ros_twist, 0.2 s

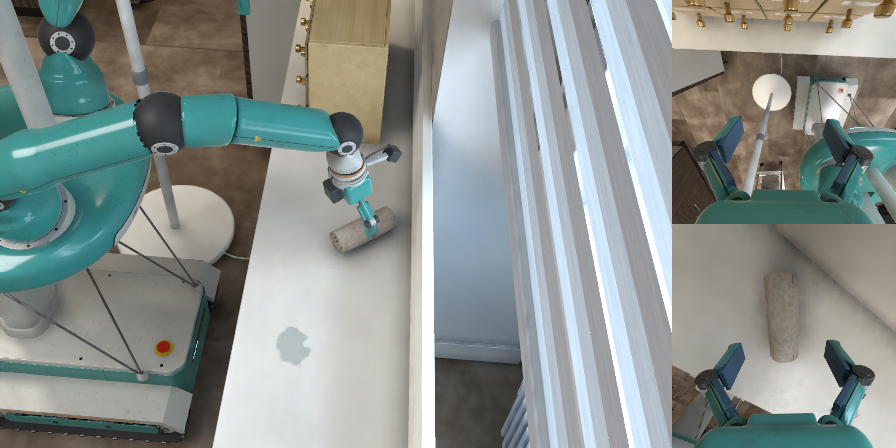R 666 -73 80, 14 10 -99, 60 -80 0, 96. L 401 365 250, 0 0 -100, 0 -100 0, 96. Camera 675 -966 1115, -3 64 -77, 100 8 2

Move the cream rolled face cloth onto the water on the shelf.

right_twist: {linear: {x: 0.011, y: 0.010, z: -0.009}, angular: {x: 0.00, y: 0.00, z: 0.00}}
right_gripper: {position: 0.096}
left_twist: {linear: {x: 0.000, y: 0.000, z: 0.000}, angular: {x: 0.00, y: 0.00, z: 0.00}}
left_gripper: {position: 0.096}
